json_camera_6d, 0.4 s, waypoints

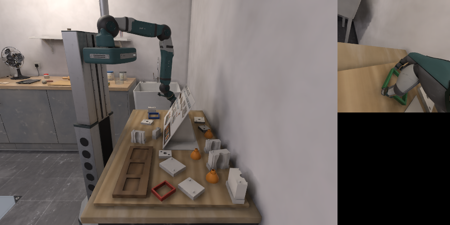R 57 -4 1402, 2 95 31, 81 -19 56, 42, tips 15 7 125, 15 85 126, 6 44 65. Base. Camera 528, 2 -93 -36
{"arm": {"position": [0.057, -0.004, 1.402], "rotation": [-0.589, -0.241, 0.771, 0.808, -0.195, 0.556], "gripper": 0.042, "thumb": [0.015, 0.007, 0.125], "index": [0.015, 0.085, 0.126], "middle": [0.006, 0.044, 0.065]}, "base": [0.000, 0.000, 0.000]}

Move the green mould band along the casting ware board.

{"arm": {"position": [0.051, -0.020, 1.400], "rotation": [-0.600, -0.238, 0.764, 0.800, -0.199, 0.566], "gripper": 0.027, "thumb": [0.017, 0.042, 0.119], "index": [0.018, 0.051, 0.119], "middle": [0.006, 0.045, 0.063]}, "base": [0.000, 0.000, 0.000]}
